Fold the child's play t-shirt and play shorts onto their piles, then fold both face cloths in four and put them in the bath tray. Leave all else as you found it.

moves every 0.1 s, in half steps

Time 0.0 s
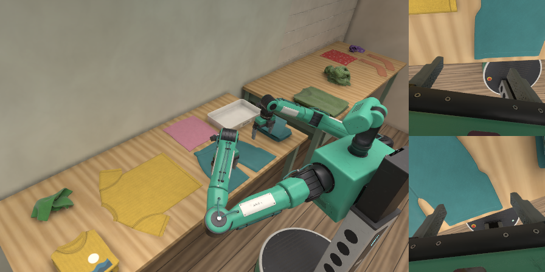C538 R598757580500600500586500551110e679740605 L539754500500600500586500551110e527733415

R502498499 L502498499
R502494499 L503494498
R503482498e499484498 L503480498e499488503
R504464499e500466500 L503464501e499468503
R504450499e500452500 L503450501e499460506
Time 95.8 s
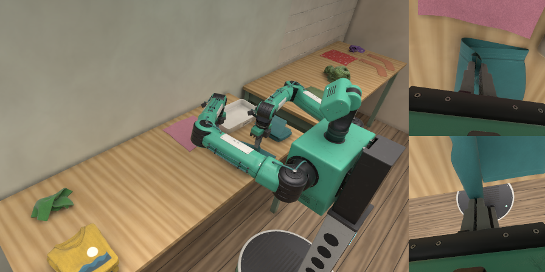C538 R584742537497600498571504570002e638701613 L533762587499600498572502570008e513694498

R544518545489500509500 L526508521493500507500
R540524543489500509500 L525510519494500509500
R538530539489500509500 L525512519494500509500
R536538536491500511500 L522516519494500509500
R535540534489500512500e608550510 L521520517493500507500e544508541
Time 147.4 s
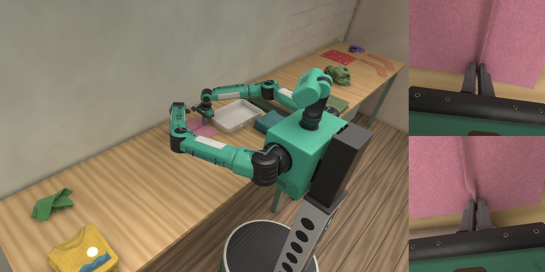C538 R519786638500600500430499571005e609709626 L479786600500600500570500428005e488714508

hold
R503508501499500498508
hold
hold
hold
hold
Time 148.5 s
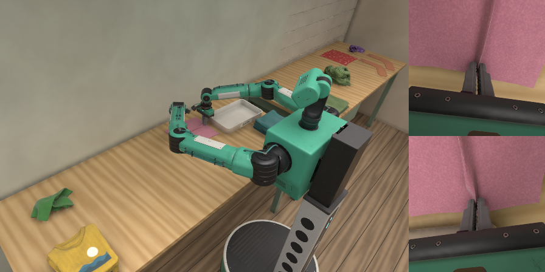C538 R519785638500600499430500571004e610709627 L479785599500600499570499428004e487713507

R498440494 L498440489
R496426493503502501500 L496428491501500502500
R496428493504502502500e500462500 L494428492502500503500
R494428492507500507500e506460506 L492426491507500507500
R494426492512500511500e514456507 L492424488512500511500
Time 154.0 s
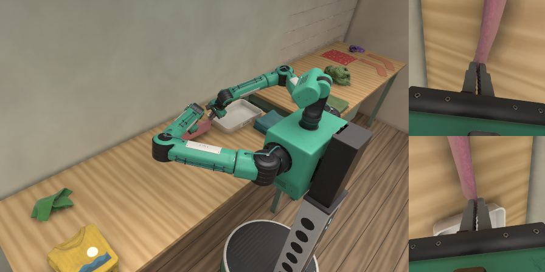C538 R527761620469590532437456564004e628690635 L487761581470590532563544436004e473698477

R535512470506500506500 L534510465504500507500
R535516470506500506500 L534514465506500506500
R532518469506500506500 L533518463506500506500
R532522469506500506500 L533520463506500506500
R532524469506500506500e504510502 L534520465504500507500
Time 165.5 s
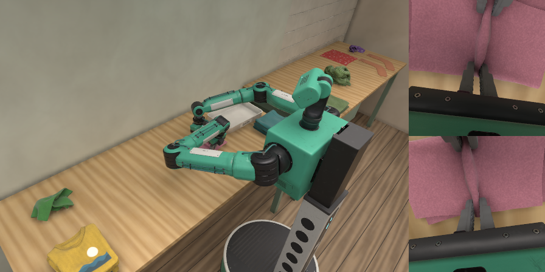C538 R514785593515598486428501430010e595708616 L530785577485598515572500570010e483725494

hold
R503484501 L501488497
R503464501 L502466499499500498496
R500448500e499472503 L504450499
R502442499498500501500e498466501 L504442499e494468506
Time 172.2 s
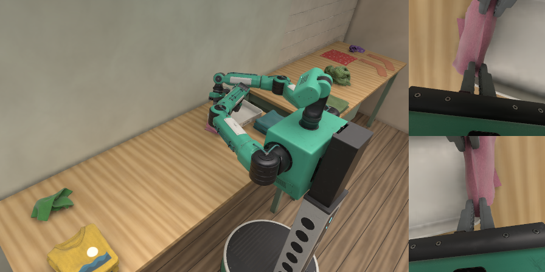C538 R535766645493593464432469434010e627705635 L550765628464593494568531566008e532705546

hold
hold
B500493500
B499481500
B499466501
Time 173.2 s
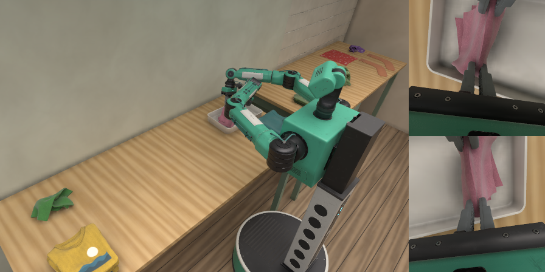C538 R557766666494593464432469433010e650705656 L573765649464593494568531567008e555705567

B499443501
B499452500
B499462500
B499475500
hold
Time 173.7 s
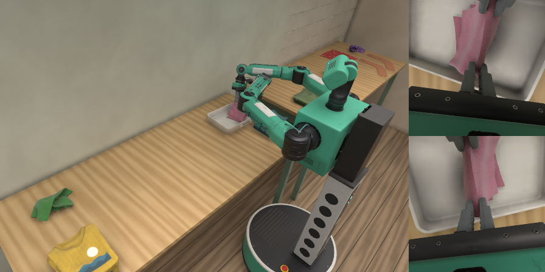C538 R574766681493593463432469433010e666705672 L590765665464593493568531567008e571705582

hold
hold
hold
hold
hold
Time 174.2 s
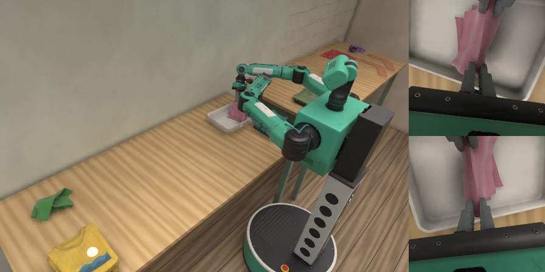C538 R574766681494593464432469433010e666705672 L589765665464593494568531567008e572705583

hold
hold
R499498496 L499498496
R498498494 L498498494 B500498500
R494498492 L493498490 B500496500
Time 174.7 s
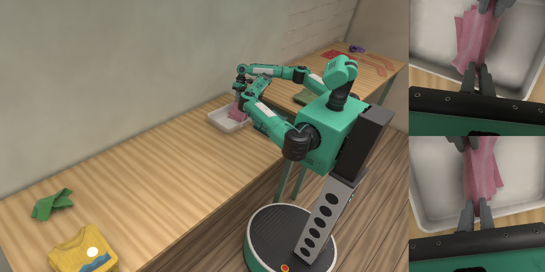C538 R574766681494593464432469433010e667705673 L590765665464593494568531567008e572705583

R488496486 L488496486 B500492500
R483498482 L485496481 B500490499
R481496479 L483496478 B500487499
R481498479 L482498476 B500486499
R480496477 L479498476 B500485500
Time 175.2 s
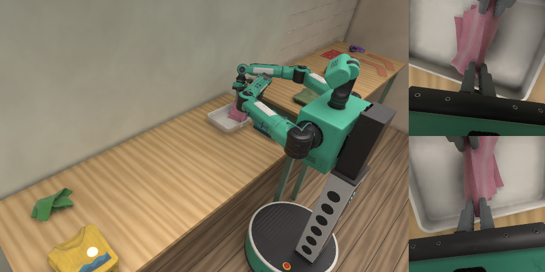C538 R574766681494593464432469433010e668706675 L590765665464593494568530567008e569705584

R477498477 L480498477 B500486500
R477496477 L480496477 B500486500
R482498481 L484498479 B500488500
R487496484 L486498483 B500490500
R491498487 L491498487 B500493499
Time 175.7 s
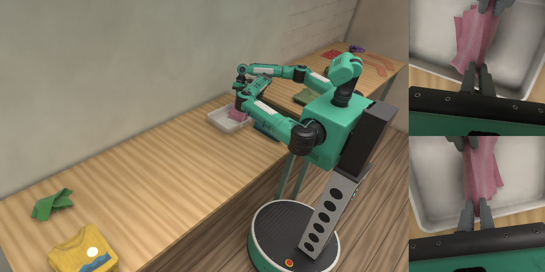C538 R574766681493593464432469433010e668706678 L590765665464593494568531567008e568706585

R494498492 L493496490 B500496499
R497498495
hold
hold
hold
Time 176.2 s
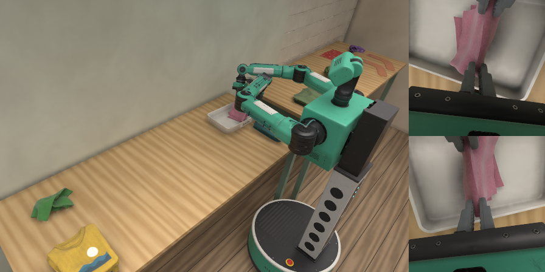C538 R574766681493593464432469433010e669706678 L590765665464593494568531567008e568706585

hold
R507506503 L507508503
R512516507502500499500 L514520507
R517522511 L519524511502500499500
R516522513 L517522511
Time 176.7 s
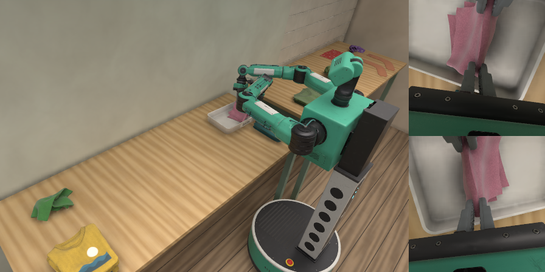C538 R577769683494593464432470433010e670708679 L592769667464593494568530567008e570708587

R515520512 L515522512
R513520508 L515522512
R513520508 L514522510
R516522509 L513522508
R514522510502500499500 L513522508
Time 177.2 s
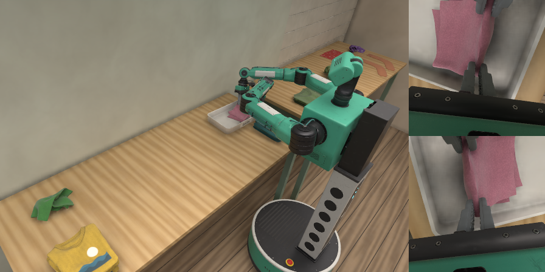C538 R580775686494593464432470433010e673711680 L596775670465593494568530567008e576712589

R511522509 L514520507
R510518508 L512518507
R510516508 L511514505
R510516508 L511514505
R509514506 L509514503
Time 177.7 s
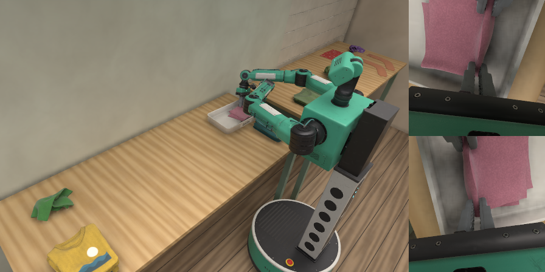C538 R583780689494593465432471433010e674714680 L599780673465593494568530567008e581715591

hold
hold
L501498497
L501498497
hold
hold
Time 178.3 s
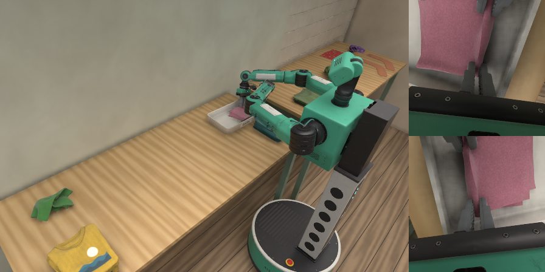C538 R584781690494593465432471433010e674714680 L599781674465593495568530567008e583715592

R503498501e496496498 L502498499
R508498504e500494500 L504498499
R510496508 L506496501
R509498506 L506496501
R505496504
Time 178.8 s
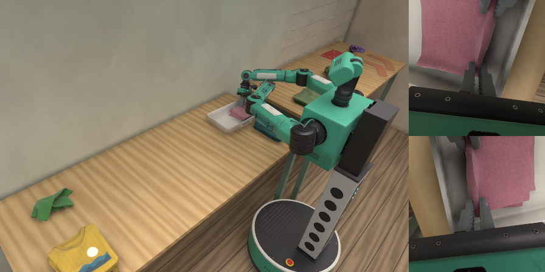C538 R586781692494593465432471433010e676713681 L600781675465593495568530567008e584715592

hold
hold
hold
hold
R501496497502500499514 L501496497503500498516
R502494499503500498500 L501494497
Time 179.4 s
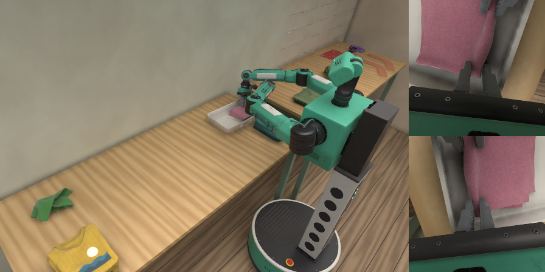C538 R586781692495593465432471433010e676713681 L601781675465594495569529567019e583716592

R502492499505500497500 L499492498502500496500
R502492499505500497500 L500492500502500496500
L501494497503500498500
L501496497
hold
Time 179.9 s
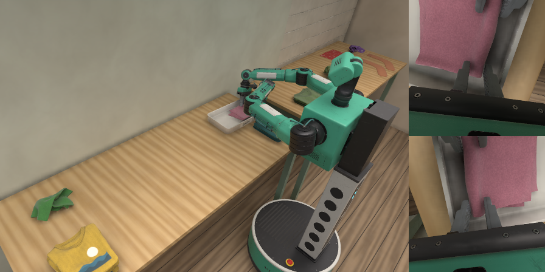C538 R586780692497594467431474432024e675712681 L601780675467594497569526567024e582715591

hold
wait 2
L499498496
L498496494
Le502492503
hold
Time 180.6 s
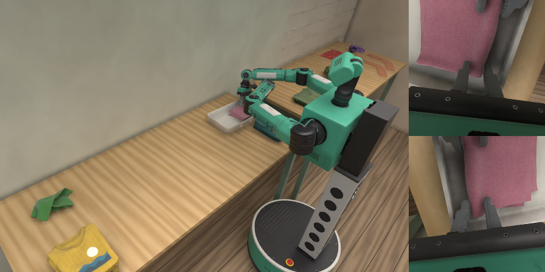C538 R586780692496594467431474432024e675712681 L600780675467594497569526567024e581715591

L501498497
hold
R499492498502500499500 L503494498502500499500
R498482501504500495500 L506484498504500495500
R498472501507500493500 L507476500507500493500
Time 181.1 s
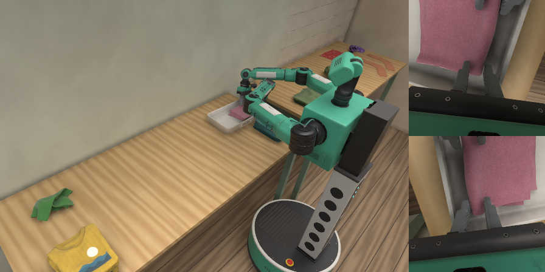C538 R586778693499595469430477432024e675711680 L601778675469595499570523568024e580714591

R499468498507500493500 L504470499507500493500
R498464494507500493500 L502464496507500493500
R496460493509500492500 L500458493509500492500
R493454490509500492500 L495452489509500492500
R493448486509500492500 L494448484508500490500
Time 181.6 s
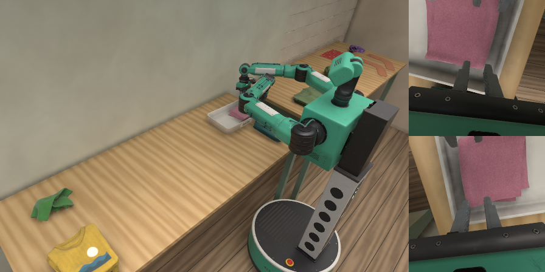C538 R585769692504597475429486431024e672705680 L602769674475597506571514569024e573710588

R491444482509504492500 L491446479508502490500
R487446480508508490500e471464488 L484446477508506490500
R482448473509510489500e467462483 L473446470508510490500
R477446465509510489500 L467450462509512489500
R481458467508508490500 L471462464509510492500
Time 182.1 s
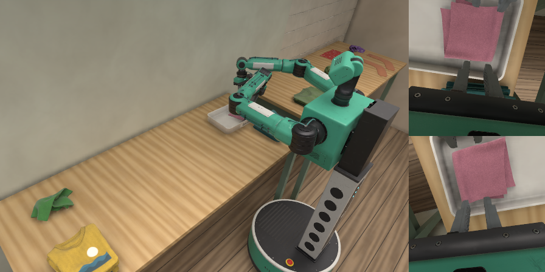C538 R580754685512598483424499436024e666696677 L595755667486598515577501564024e559706579

R491478482 L486480478
R499494496
hold
hold
hold
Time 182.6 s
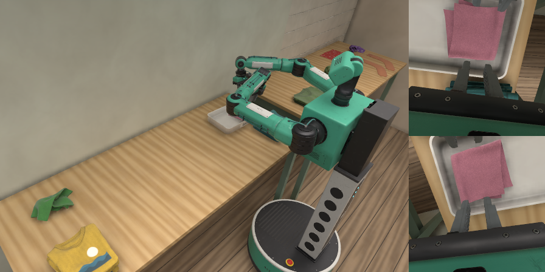C538 R579753685514598484423500436024e664694676 L595754666487598516577500563024e555706576

hold
R501498494
R501498494 L499500498
hold
hold
hold
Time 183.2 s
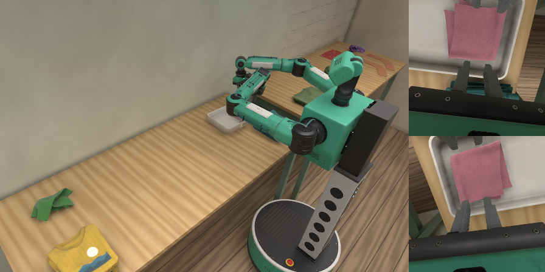C538 R579753684514598484423500436024e664694676 L594754666487598516577500563024e555706576

R488506482502498503491 L473494463497502499500
R475514466505496504500 L448490429495504496500e442500445
R466522460505496504493 L436488415495506496500e433496432
R466524463505494504500e470510484 L440488417493506497500e440500432
R471528471506494506497 L447490420493506497500e447502432
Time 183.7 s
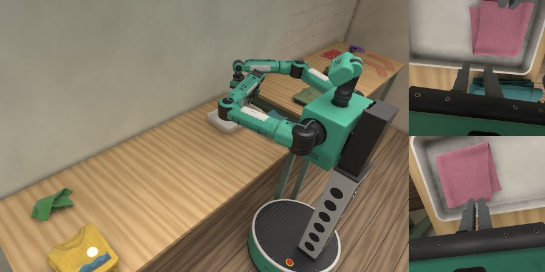C538 R573758677511599487425500434006e660696674 L583752651489599513580501560024e543705563

R475528476506494506500 L449494423492504496500e451504430
R477532477505494504500 L446492426493504497500e457498435
R478534478505496504500 L445492428493506497500
R479534480503496505500 L446488430493506497500
R483536482 L450490432493506497500
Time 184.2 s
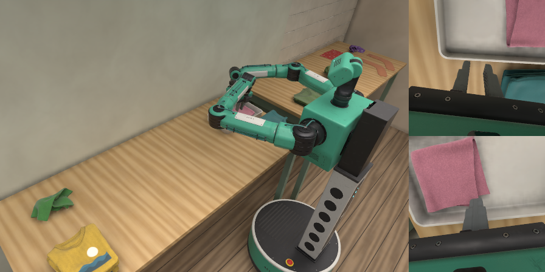C538 R566766672508599492428500430000e655700671 L569750632493599508583501556024e531705545

R486544486 L454492434493508497500
R487546487 L458494437495508496500
R488546489e475524481 L463492441495508496500e479498440
R492540491 L471492449495508496500e484494451
R498532494 L480494463496508498500
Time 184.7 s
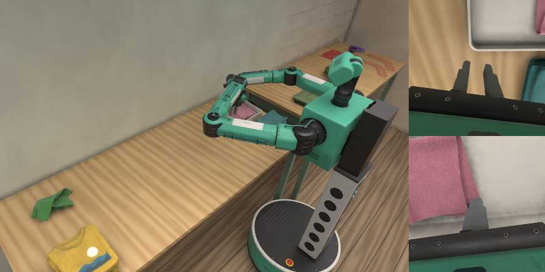C538 R562778669507599492428500430000e650706668 L558748616496600505586501550024e525704528

R505528497 L487498473496506498500
R506520501 L491498479496506498500
R506518501 L492498481495504496500
R504514499 L496498486495504496500
R503510498 L497498492496504498500
